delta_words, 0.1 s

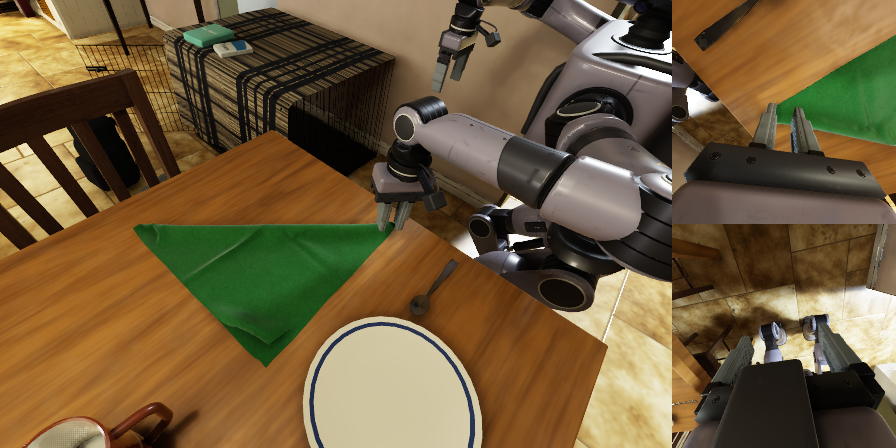R 327 389 885, 0 100 0, 68 0 73, 94. L 129 452 411, -3 100 -3, -99 -3 -14, 24. Camera 1278, 4 75 66, 100 -6 0

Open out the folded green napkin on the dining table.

R right 0 L left 19 up 1 near 19 tipnear 3 cw 9 tipleft 1
